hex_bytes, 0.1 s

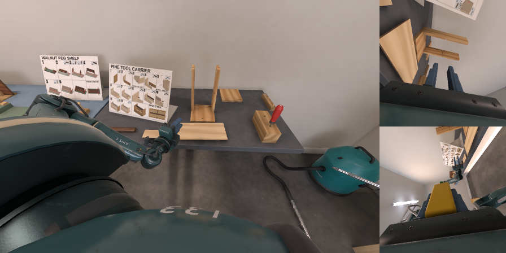R 415 245 54, -82 0 57, 0 100 0, 42. L -47 404 455, 42 0 91, 0 -100 0, 24. Base. Head 34 43. Camera 546, 0 68 73, 100 0 0

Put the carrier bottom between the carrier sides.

800800800800800800B58800800800800800800C8C817753876800800
